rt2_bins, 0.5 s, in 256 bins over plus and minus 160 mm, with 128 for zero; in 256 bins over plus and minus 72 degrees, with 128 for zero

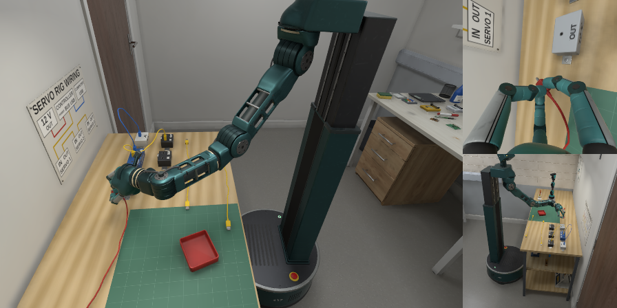R 660 231 97, 62 -31 -72, -64 32 -70, 6, tips 0 4 140, 13 7 150, -13 8 150. Base. Camera 324 857 701, -6 -82 -57, -100 3 6

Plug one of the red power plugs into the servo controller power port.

0 128 128 145 128 128 128 220 128 127 129 127 128 128 128 128 128 128 128 128
